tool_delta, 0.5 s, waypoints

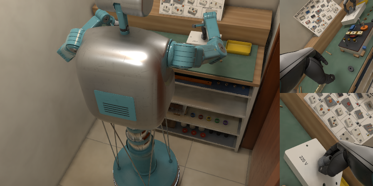R 299 1070 1401, 0 100 -1, 15 1 99, 29, tips 15 23 124, 20 68 126, 4 66 125. L -219 1017 1401, 0 100 0, -63 0 -78, 25, tips 15 -19 124, 15 -74 125, 6 -44 74. Base. Camera 1984, -8 74 66, 99 10 0

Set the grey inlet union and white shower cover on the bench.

R500500516500500500485t503533488i500477492m501489496 L500500500500500500499t500500500i500500500m500500500
